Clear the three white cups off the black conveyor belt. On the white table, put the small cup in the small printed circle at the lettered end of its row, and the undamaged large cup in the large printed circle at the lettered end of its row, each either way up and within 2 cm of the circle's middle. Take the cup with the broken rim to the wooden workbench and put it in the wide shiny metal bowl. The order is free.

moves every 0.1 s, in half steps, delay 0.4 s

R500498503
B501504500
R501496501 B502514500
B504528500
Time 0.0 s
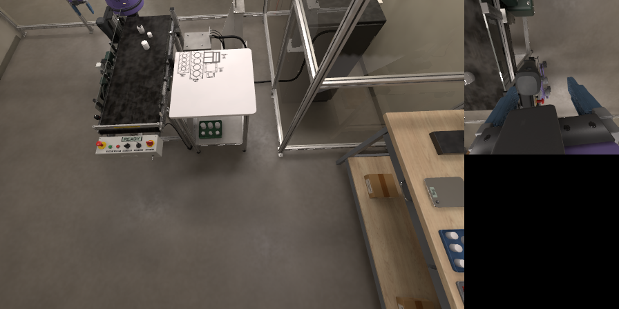C570 R206754643499600500402499482094e214646682

B506542500
B507552500
B508558501
B509559501
B509557500
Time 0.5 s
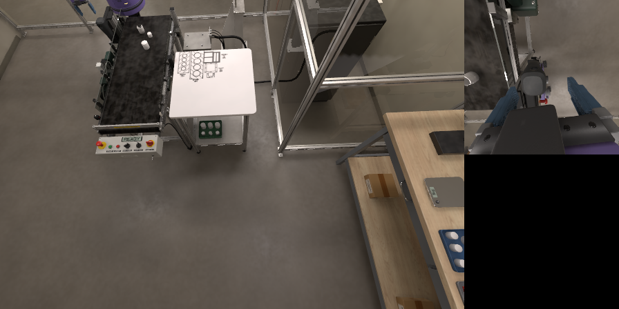C570 R216754643500600499402500482094e227646682

B507551500
B506543501
B505531501
B503519500
hold
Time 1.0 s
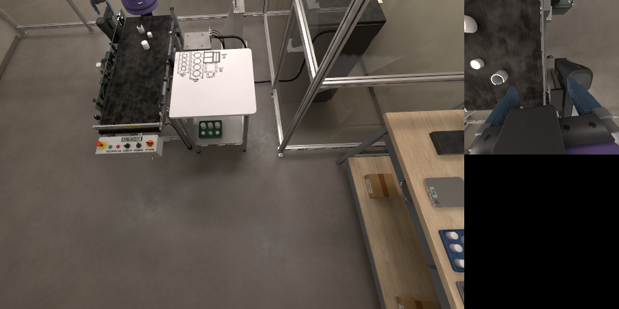C570 R251754645499600500402499482094e258646683

hold
B500501500
B500503500
B501505500
B501506500
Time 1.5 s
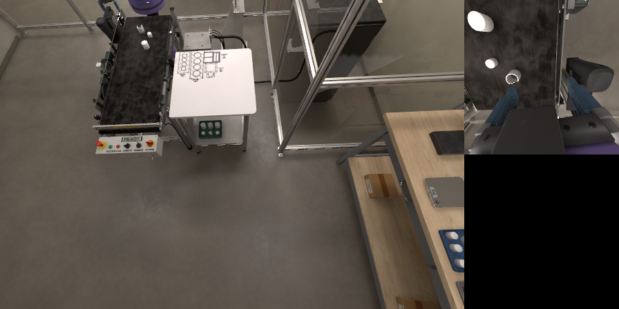C570 R259754645499600499402499482094e265647683

B501506500
R503496503 B501506500
B501506500
B501506500
B501507500
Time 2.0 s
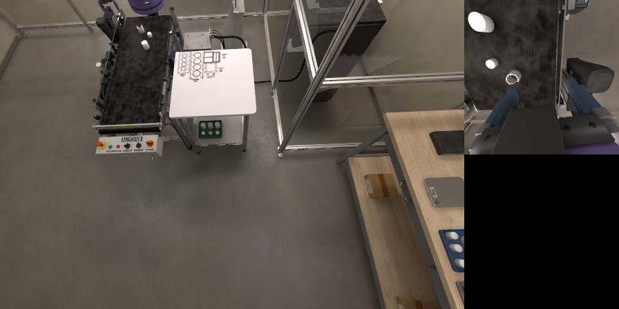C570 R261754645499600499402499482094e269646683

B501508500
B501509500
B501510500
B501510500
B502510500
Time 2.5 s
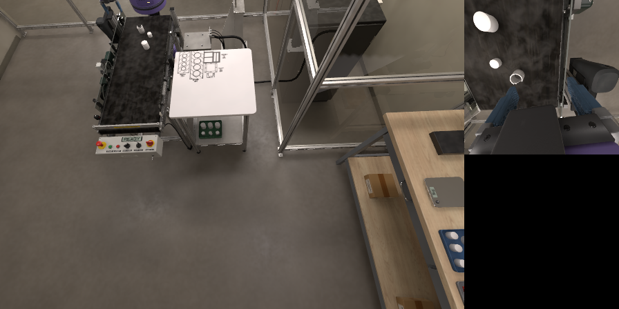C570 R265754645499600499402499482094e273646683

B502510500
B502511500
B501511500
B501511500
B501510501
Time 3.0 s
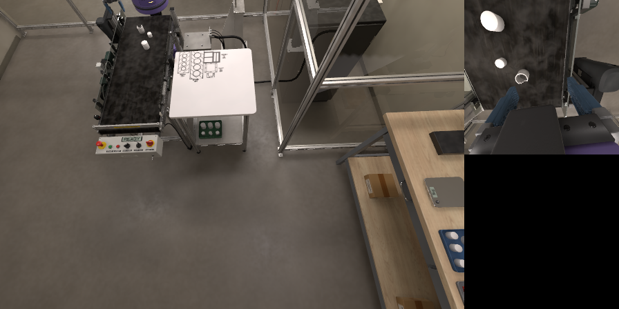C570 R270754645499600499402499482094e278646683

B502510501
B502510500
B501510500
B501509500
B501508500
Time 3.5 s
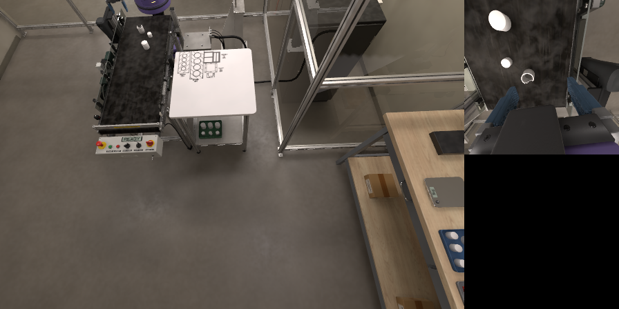C570 R277754645499600499402499482094e284646684

B501508500
B501508500
B501507500
B501506500
B501505500
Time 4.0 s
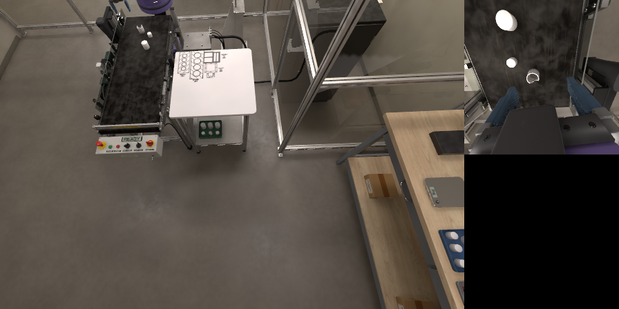C570 R282754645499600499402499482094e289646684

B501504500
B501503500
B500503500
hold
hold
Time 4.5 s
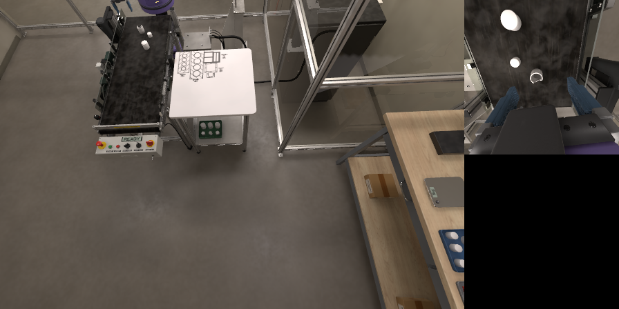C570 R285754646499600499402499482094e292646684

hold
hold
hold
hold
hold
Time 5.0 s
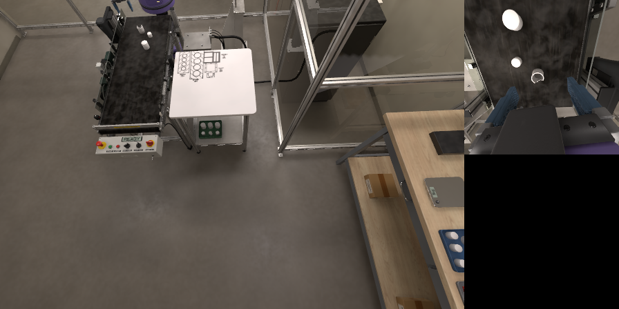C570 R286754646499600499402499482094e293646684

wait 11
R504504501496504501472
R510510501492508503500
R516518504486514506500
R521524504480518506500
R524528504480518506500
R524530504479520507500
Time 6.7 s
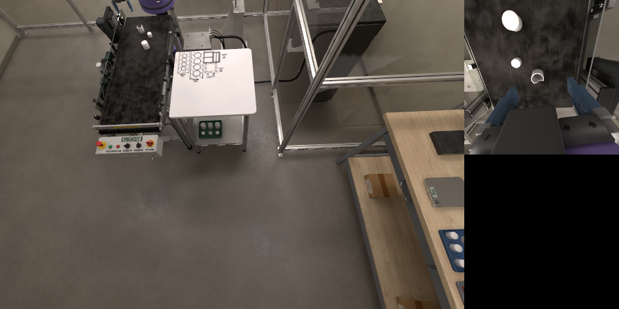C570 R286755645498600496401498485080e295646685

R523530503479520507500
R521528504479520507500
R521526504476520507500
R521528504477520509500
R521528504479520507500
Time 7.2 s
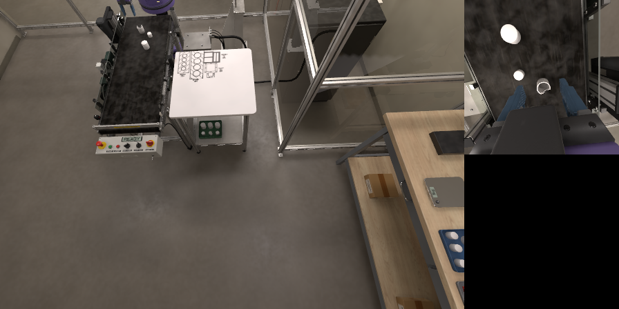C570 R292763645491598480400491502066e306651687

R521528504479520507500
R520528506479520507500
R521528504476522507500
R521526504477520509500
R520526506479520507500
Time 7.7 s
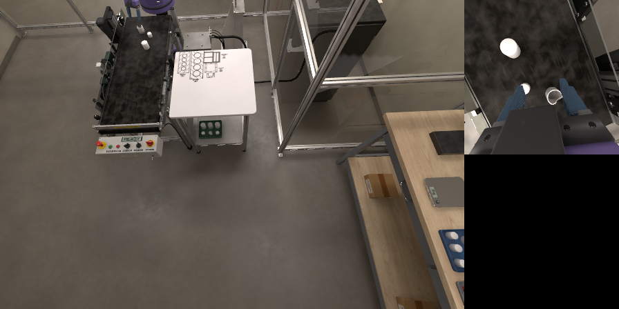C570 R297772645479591464404487524066e323660688

R518526504479520507500
R520528503477520509500
R521526504476520507500
R520526506477520506500
R518526504479520507500
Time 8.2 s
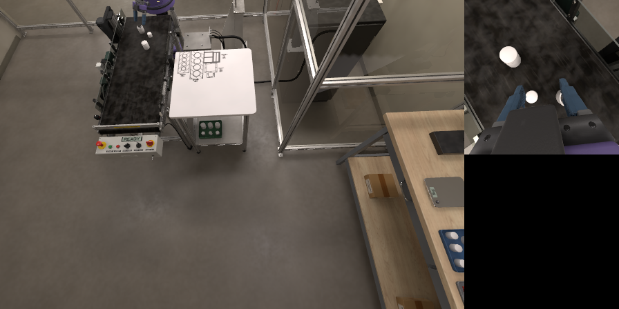C570 R303780646464580451411488545066e345676689

R518526504479520507500
R518524507480518506500
R511520508483516506500
R510514504484512504500
R504510504490508501500
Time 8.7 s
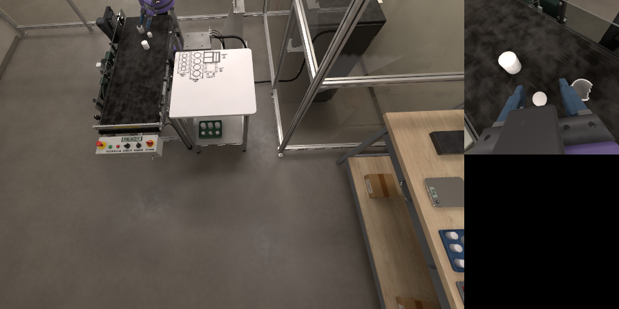C570 R308788646449565444423493563066e367696695

R501504504496504501500
hold
hold
R496496501
hold
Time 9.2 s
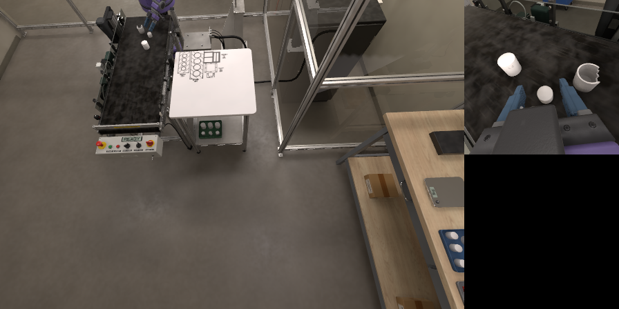C570 R312793647439556443431499573066e372704694

hold
R497504500
R496510499
R492516497
R490522496
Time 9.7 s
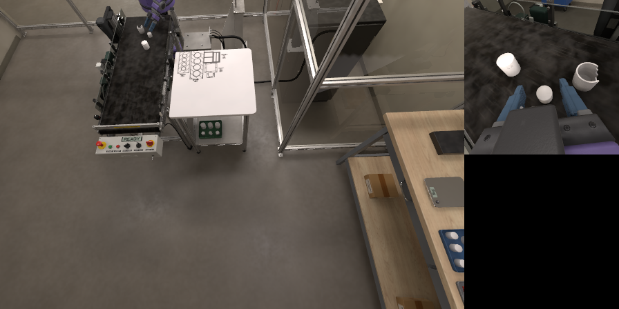C570 R312793647439555443431499573066e372704694

R490528496
R493530496499498499500
R493526496
R493520496
R493516499
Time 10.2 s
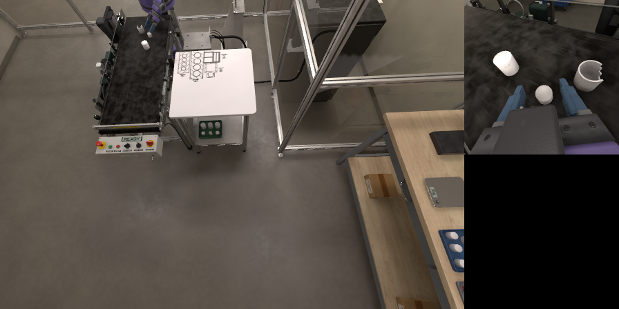C570 R310797646439555443432499573066e370709690

R494512500
hold
hold
hold
hold
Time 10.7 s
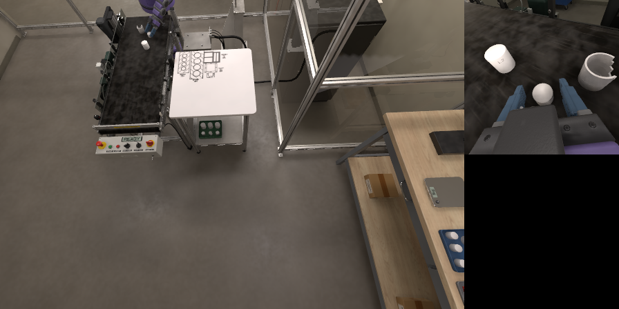C570 R309804645439555443431499572066e369715688

hold
R496496504
hold
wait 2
R499498501500500500493
hold
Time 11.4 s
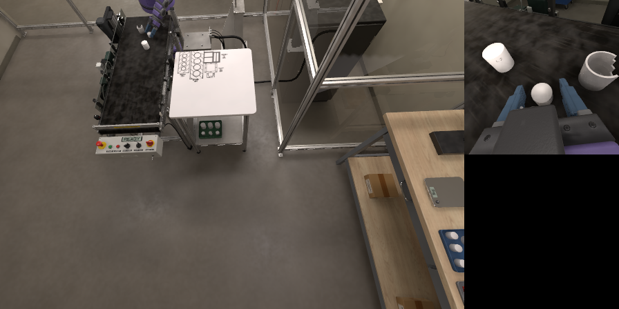C570 R308804645440555443431499572066e369715688

hold
R497498503500500500493
hold
R497496500500500500493
hold
R499498501500500500493
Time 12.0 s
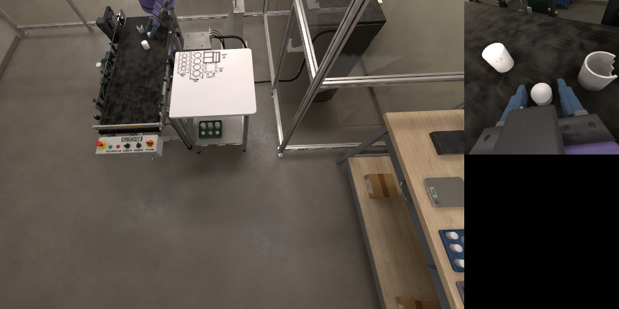C570 R308804645439555443431499572052e369715688

hold
R497498503500500500493
hold
hold
hold
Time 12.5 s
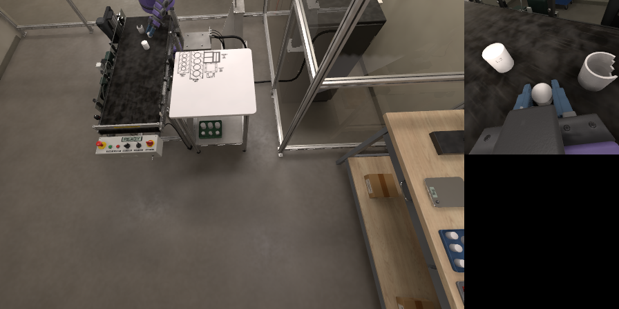C570 R309804645439555443431499572038e369715688

R499498501499500499493
R499498501499500499504
hold
hold
hold
hold
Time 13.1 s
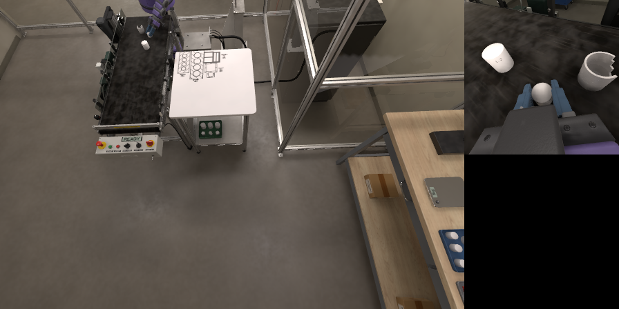C570 R308804645439555442431499572036e369715688

R499478499
R497454494500498500500
R497432489500496500500
R500420480500492500500
R506430472500482500500
R508452466499470501500
R514468463499464501500
R524472462499466501500
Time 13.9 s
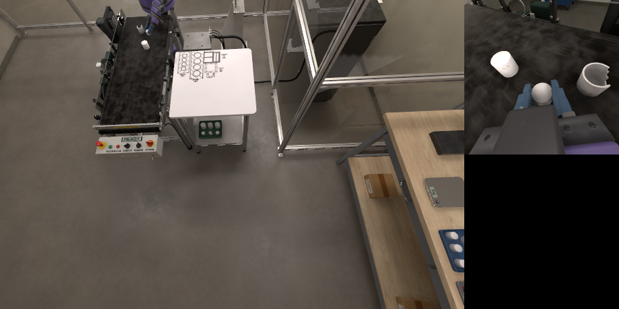C570 R309794643442556441429500570036e368703692

R528476460500466500500
R531480457499464499500
R535482453499462499500
R539484452500462500500e467486482
R541484450500462500500
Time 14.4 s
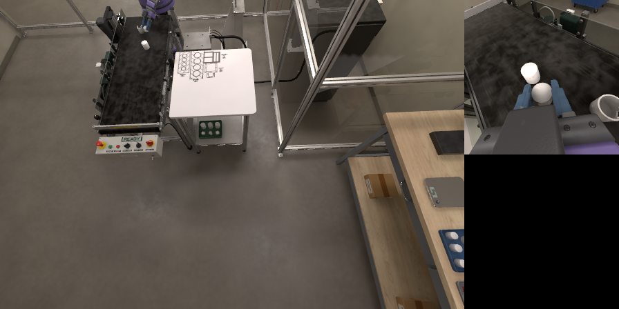C570 R315782632463555426410499544036e364697695

R544484450499464499500
R546484447499464499500
R549486445499464499500
R556486440499468499500
R563486436499474499500
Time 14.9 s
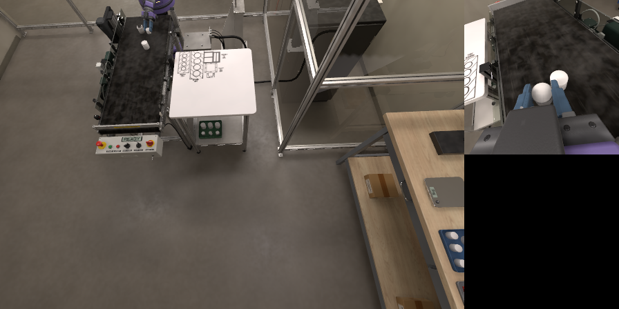C570 R324779620487556418401499514036e355692689

R575486433499480499500
R576486435500484500500
R577488436500486500500
R577490436499486499500
R576490435500486497500
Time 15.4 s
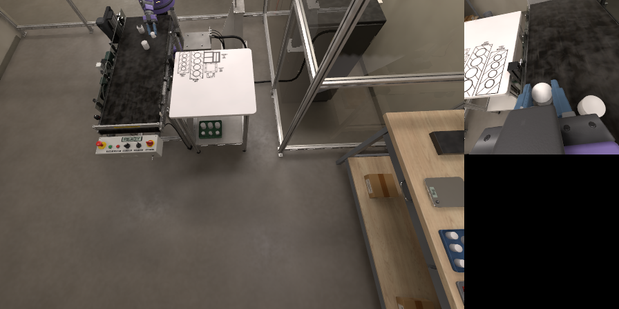C570 R343776602512555418401499485036e348690681

R575488430500488497500
R570490432499492499500
R569492433499494499500
R561492439500494497500
R549496447
